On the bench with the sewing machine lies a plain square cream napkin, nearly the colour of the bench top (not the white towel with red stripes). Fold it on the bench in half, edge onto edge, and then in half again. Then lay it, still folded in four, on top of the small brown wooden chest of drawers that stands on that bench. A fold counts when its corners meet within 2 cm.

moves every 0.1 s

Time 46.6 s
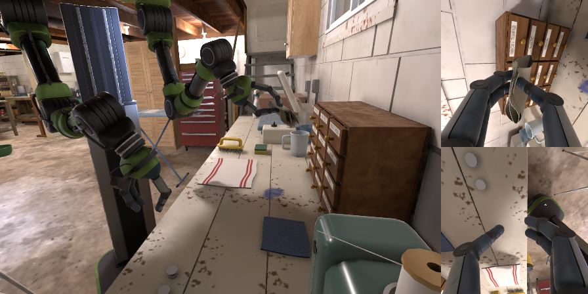C518 R453574371496599515403493522034t500474646i512525647m488525647e376525427 L543523421589541479460591509000t500511646i512493647m488493648e457531490

L567464493501500501500
L570470490501500503500
L572476488501500505500
L571483487501500506500
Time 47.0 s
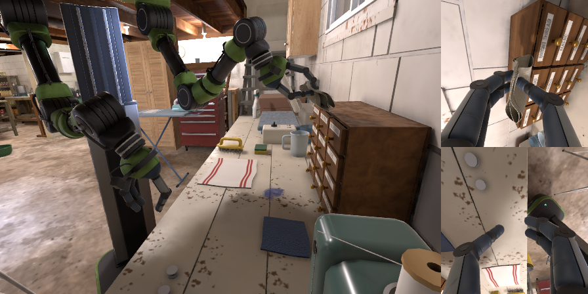C518 R453574371496599515403493522034t500474646i512525647m488525647e376525427 L567513417588544480457590510000t500511646i512493647m488493648e474519479

L568492488501500506500
L561501489501500506500
L554508490501500505500
L543516491500500505500
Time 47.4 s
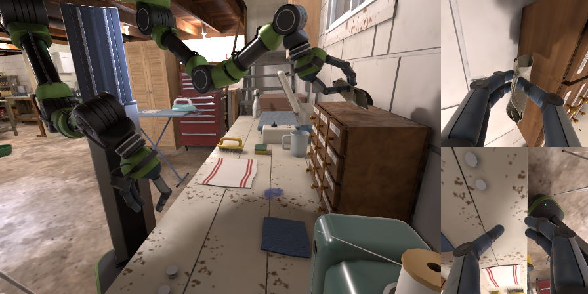C518 R453574371496599515403493522034t500474646i512525647m488525647e376525427 L590512413584550481451587511000t500511646i512493647m488493648e490503473

L532523493501500505500
L518527496501501505500
L506527498501501504500
L497524500500501503500
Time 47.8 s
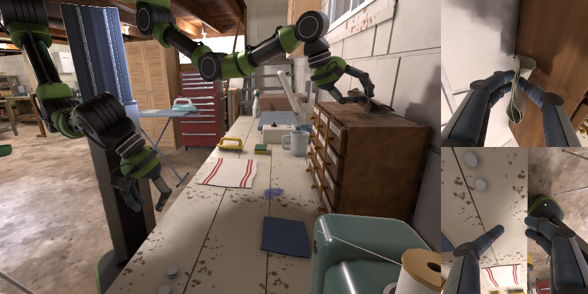C518 R453574371496599515403493522034t500474646i512525647m488525647e376525427 L599521411581555482446583512000t500511646i512493647m488493648e496494471

L494519501500500503500
L494513501
hold
hold
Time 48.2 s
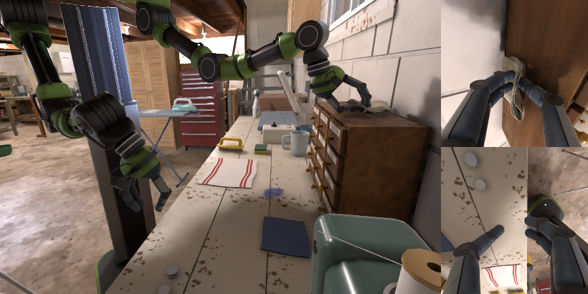C518 R453574371496599515403493522034t500474646i512525647m488525647e376525427 L598526411580557482444582513000t500511646i512493647m488493648e496496472

hold
hold
L498499501
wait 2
L498498501
L497498501
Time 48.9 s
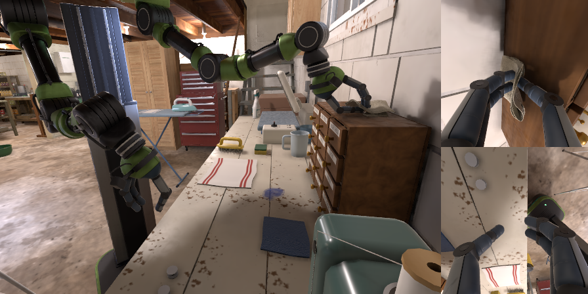C518 R453574371496599515403493522034t500474646i512525647m488525647e376525427 L598526411580557482444582513000t500511646i512493647m488493648e496496472

hold
hold
L498498500
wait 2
L495499501
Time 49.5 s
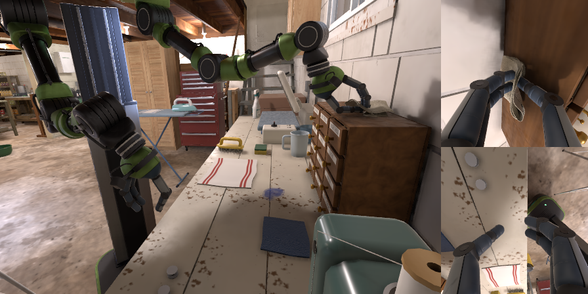C518 R453574371496599515403493522034t500474646i512525647m488525647e376525427 L597526411580557482444582513000t500511646i512493647m488493648e495496472

L492499502
L488499503
L485498503
L486499503
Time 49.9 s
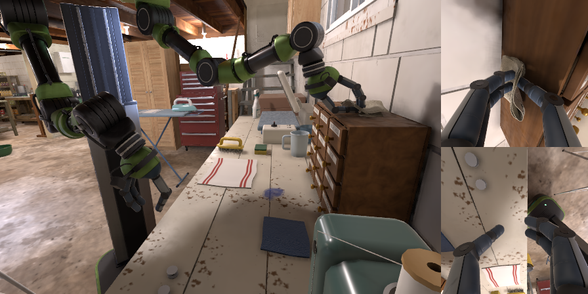C518 R453574371496599515403493522034t500474646i512525647m488525647e376525427 L594526412580557482444582513000t500511646i512493647m488493648e494499472

L488498502
L492499502
hold
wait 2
L498497500t500490496i500508497m500508496
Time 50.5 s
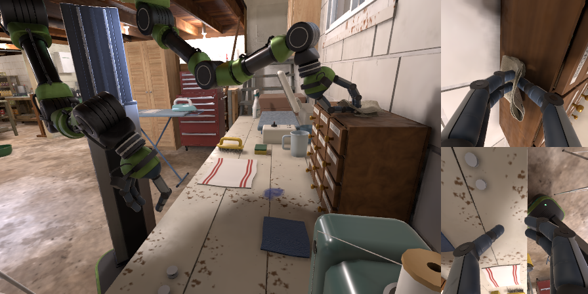C518 R453574371496599515403493522034t500474646i512525647m488525647e376525427 L592526412580557482444582513000t500511646i512493647m488493648e492501473

L498496500t500500498i500498498m500498498
L498495500t500510499i500487499m500487499
L498494501t500514500i500483499m500484499
L496494501t500513500i500485500m500486500
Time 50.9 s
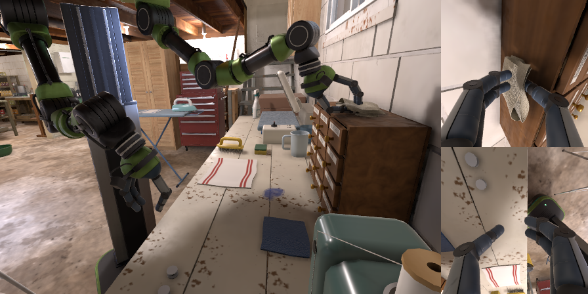C518 R453574371496599515403493522034t500474646i512525647m488525647e376525427 L592525412580557482444582513018t500519645i512484646m488483646e492501473

L493495502t500507500
L488497503i500497500m500497500
L483498504500500499500
L475498505499500497500
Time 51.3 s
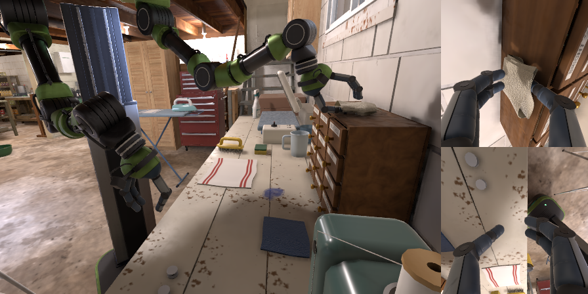C518 R453574371496599515403493522034t500474646i512525647m488525647e376525427 L589524413580557482444582513032t500525645i512476646m488476646e490503474

L468498506499500495500
L457495508499500493500
L449492511499500491500
L443488512498500491500
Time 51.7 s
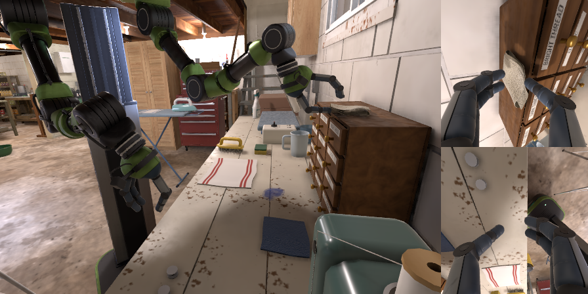C518 R453574371496599515403493522034t500474646i512525647m488525647e376525427 L577523415584551481450586511033t500525645i512476646m488476646e480514478

L443485512498500491500
L451485510498499493500
L463488508499499495500
L478492505
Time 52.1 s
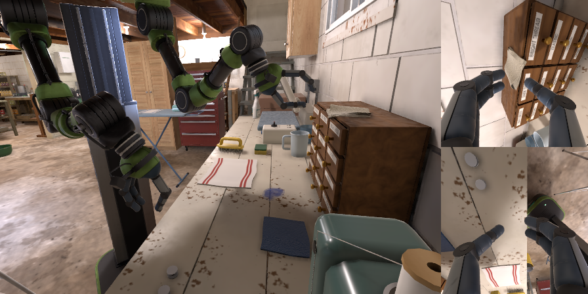C518 R453574371496599515403493522034t500474646i512525647m488525647e376525427 L560518419588543480458590509033t500525645i512476646m488476646e468524483

hold
hold
hold
hold
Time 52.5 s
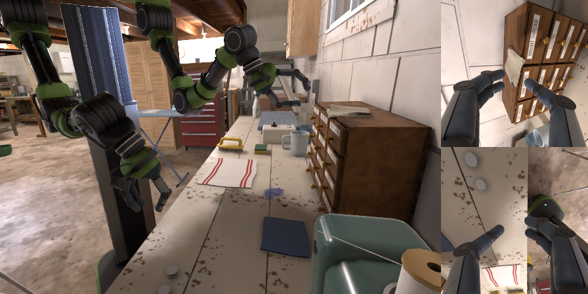C518 R453574371496599515403493522034t500474646i512525647m488525647e376525427 L558518420588543480458590509033t500525645i512476646m488476646e467525483

hold
L505498500500500501500
L513497499501500503500
L524496498502500506500
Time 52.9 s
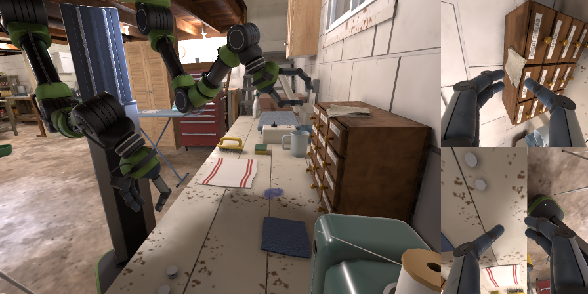C518 R453574371496599515403493522034t500474646i512525647m488525647e376525427 L560517419587544480457590510033t500525645i512476646m488476646e468524483

L532496497502500509500
L539495496502500512500
L544495496502500513500
L547494496502500513500
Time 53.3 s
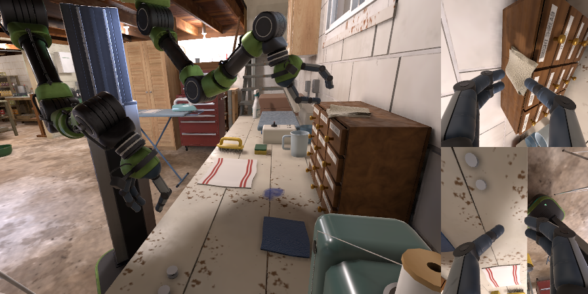C518 R453574371496599515403493522034t500474646i512525647m488525647e376525427 L574517417581556482445583512033t500525645i512476646m488476646e480514477

L547494496503501513500
L544495497502501512500
L539498497502500511500
L530506497501500508500
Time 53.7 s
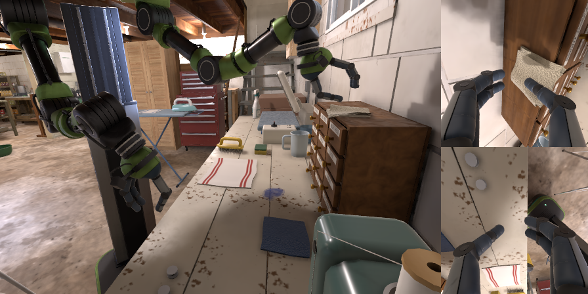C518 R453574371496599515403493522034t500474646i512525647m488525647e376525427 L589516416572568484434574515033t500525645i512476646m488476646e495497472

L521513498
L511518498
L505518499
L501514500
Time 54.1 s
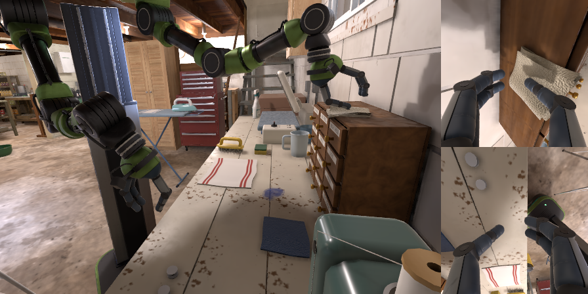C518 R453574371496599515403493522034t500474646i512525647m488525647e376525427 L594522415570569484432572515033t500525645i512476646m488476646e499491471

L499511501
L498506501
hold
hold
hold
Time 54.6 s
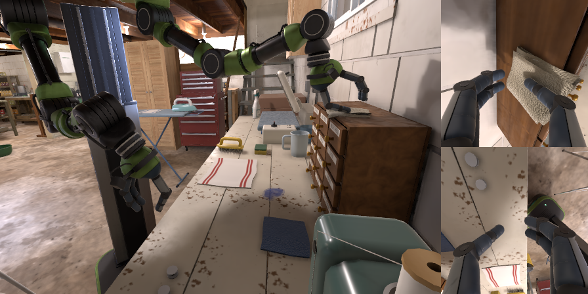C518 R453574371496599515403493522034t500474646i512525647m488525647e376525427 L594525415570569484432572515032t500525645i512476646m488476646e499492472

L498502500t500500501
L498503500
L498503500t500501501
hold
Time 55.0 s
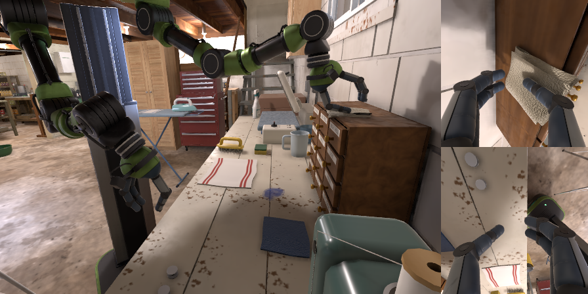C518 R453574371496599515403493522034t500474646i512525647m488525647e376525427 L594525415570569484432572515029t500522645i512476646m488476646e499492472

hold
Lt500504501
Lt500505501
Lt500506501
hold
L501501500t500506501
L503502500t500507501
L505502500
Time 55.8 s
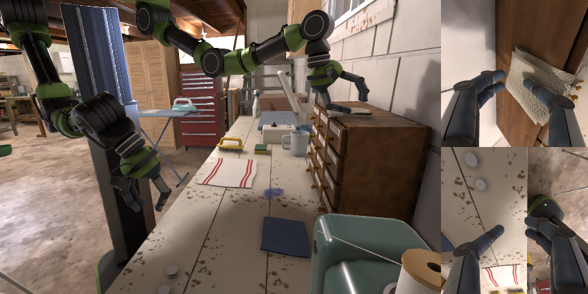C518 R453574371496599515403493522034t500474646i512525647m488525647e376525427 L594525414570569484432572515031t500523645i512476646m488476646e499491472

L506502500t500507502
L506502500
L505502500
hold
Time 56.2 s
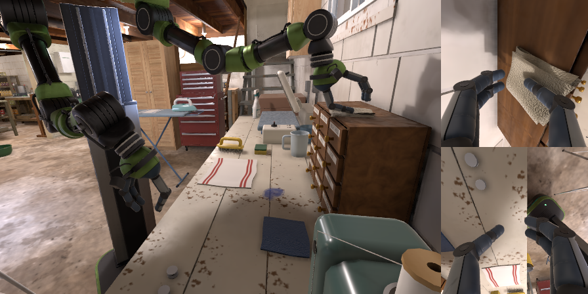C518 R453574371496599515403493522034t500474646i512525647m488525647e376525427 L596525414570569484432572515031t500524645i512476646m488476646e500489471

Lt500507502
L500503501
hold
hold
L502503500
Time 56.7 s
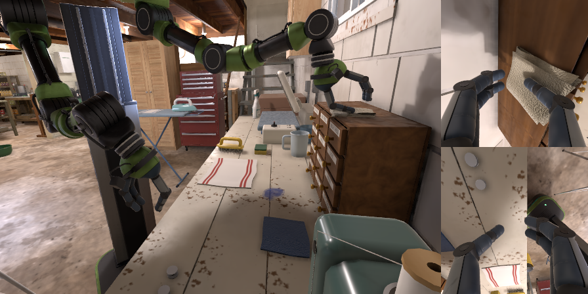C518 R453574371496599515403493522034t500474646i512525647m488525647e376525427 L597525414570569484432572515032t500525646i512476646m488476646e501488471

L505503500
L508503499
L511504499t500507501
L512504499500500499500
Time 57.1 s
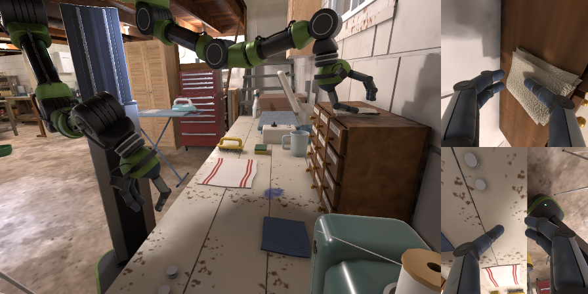C518 R453574371496599515403493522034t500474646i512525647m488525647e376525427 L600525413570569484432572515032t500525645i512476646m488476646e502484470

L513504499
L511503499
L508502499500500499500t500508502
L504498500
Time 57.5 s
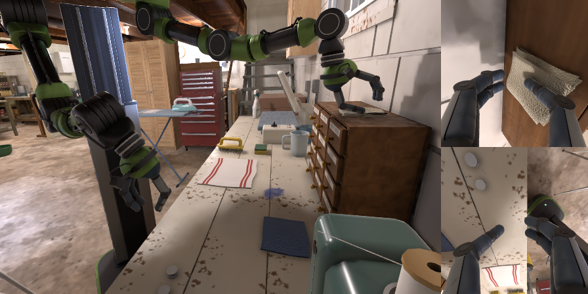C518 R453574371496599515403493522034t500474646i512525647m488525647e376525427 L603525412571569484433573515032t500525645i512476646m488476646e505478469

L501492501
L496485502
L490478503500500499500
L478477504499500497500t500499499
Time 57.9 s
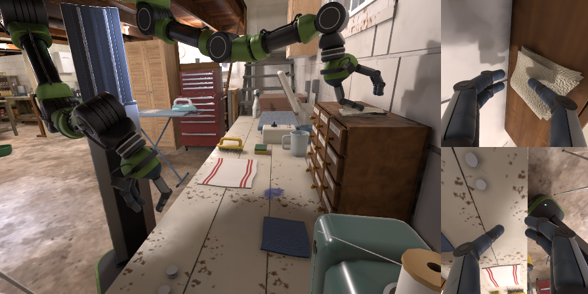C518 R453574371496599515403493522034t500474646i512525647m488525647e376525427 L603520413571568484433573515039t500532647i512476646m488476646e505479470

L466480506499500496500t500495498
L454487508499500494500t500494498
L449492510499500493500t500496499
L448496510499500493500
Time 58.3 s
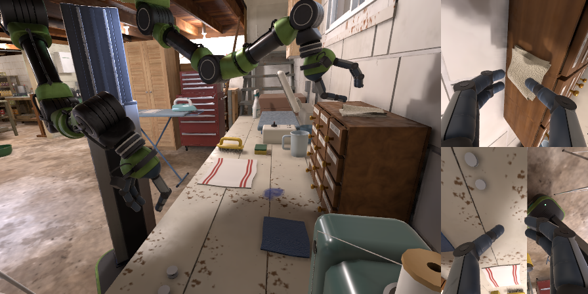C518 R453574371496599515403493522034t500474646i512525647m488525647e376525427 L588516416575563482438577514033t500526645i512476646m488476646e495497472

L451498509499500493500
L457499508499500494500
L463499507499500495500
L471498505499499496500
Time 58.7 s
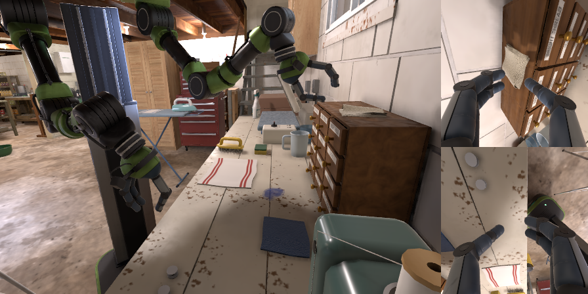C518 R453574371496599515403493522034t500474646i512525647m488525647e376525427 L575516419579558481444582513033t500526645i512476646m488476646e484510476

L478498504500499497500
L486499502
L493499502500500499500
hold
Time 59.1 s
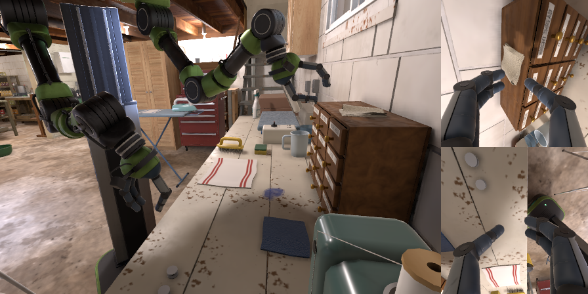C518 R453574371496599515403493522034t500474646i512525647m488525647e376525427 L570515419581556482445583512033t500526645i512476646m488476646e480514477

hold
hold
hold
L494499501500500498500t500505500i500495500m500495500
L489499502499500497500t500513500i500486500m500486500
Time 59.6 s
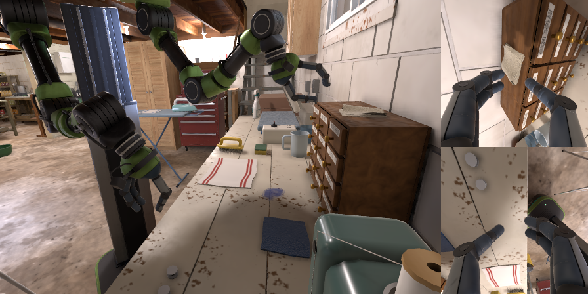C518 R453574371496599515403493522034t500474646i512525647m488525647e376525427 L570515420581555482446583512038t500528645i512474646m488473647e480515478

L481499503499500494500t500517500i500482500m500482500
L475498505498500492500
L470498506498500491500i500492500
L467498507498500490500t500503500
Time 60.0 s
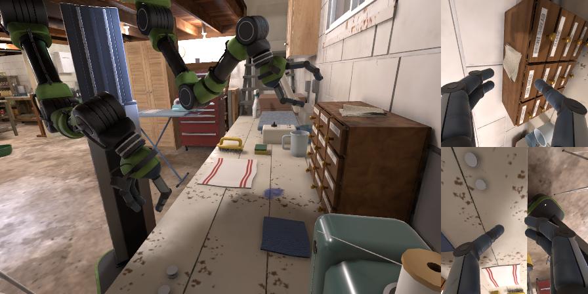C518 R453574371496599515403493522034t500474646i512525647m488525647e376525427 L562515421586548480453588510068t500543645i512458646m488458647e473520481

L467498507498500490500
L470498507498500490500
L475498505499500492500
L481498504499499494500
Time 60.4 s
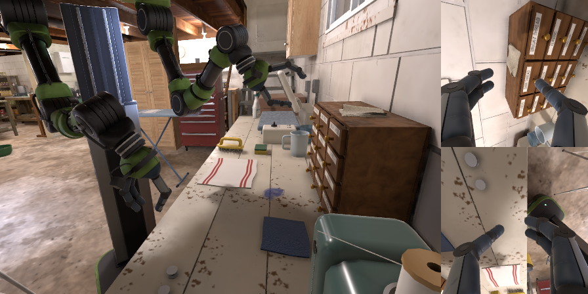C518 R453574371496599515403493522034t500474646i512525647m488525647e376525427 L553514423590538479463593508070t500544645i512457646m488457646e464527486

L488498502
L494499502
L498499501500500499500
hold
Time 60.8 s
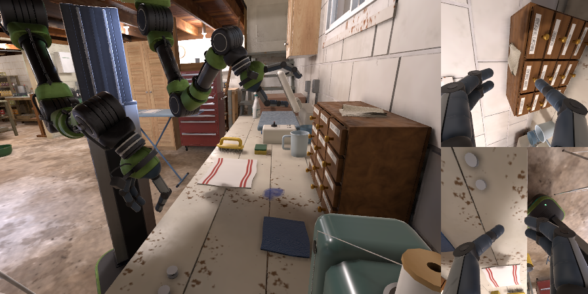C518 R453574371496599515403493522034t500474646i512525647m488525647e376525427 L551514424591536480465593508070t500544645i512457646m488457646e461529487

hold
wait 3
L499500500
hold
hold
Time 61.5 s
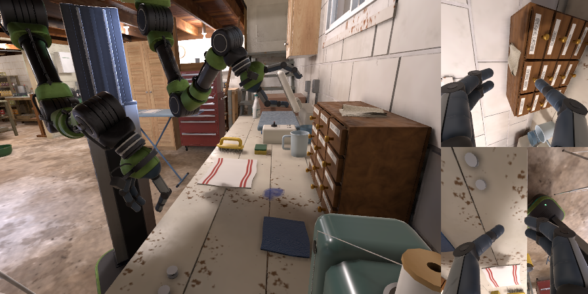C518 R453574371496599515403493522034t500474646i512525647m488525647e376525427 L551515424591536480465593508070t500544645i512457646m488457646e461529487

hold
hold
hold
hold
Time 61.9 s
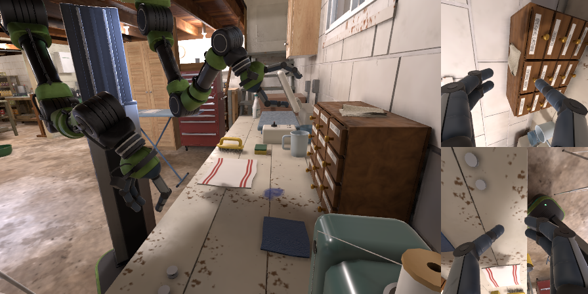C518 R453574371496599515403493522034t500474646i512525647m488525647e376525427 L551514424591536480465593508070t500544645i512457646m488457646e461529487

hold
hold
hold
hold
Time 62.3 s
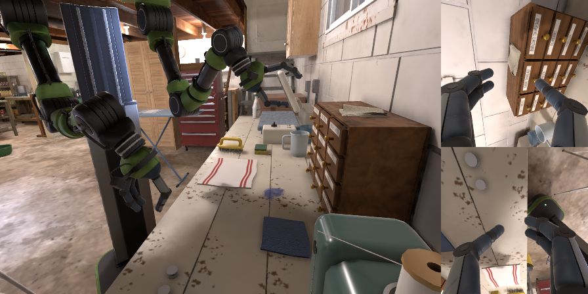C518 R453574371496599515403493522034t500474646i512525647m488525647e376525427 L551514424591536480465593508070t500544645i512457646m488457646e461529487

done
